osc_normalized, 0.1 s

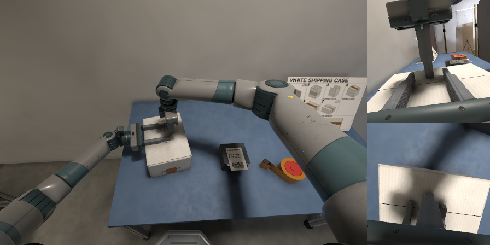R 602 58 916, 0 0 -100, -98 -22 0, 0. L 598 82 916, 22 -98 -2, -98 -22 0, 70. Base. Head 0 50. Camera 130 1 1546, 64 0 -77, 0 -100 0

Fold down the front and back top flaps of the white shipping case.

[0.000, 0.000, 0.000, 0.000, 0.000, 0.000, 0.99, 0.000, 0.000, 0.000, 0.000, 0.000, 0.000, -0.09, 0.000, 0.000, 0.000, 0.000, 0.000]
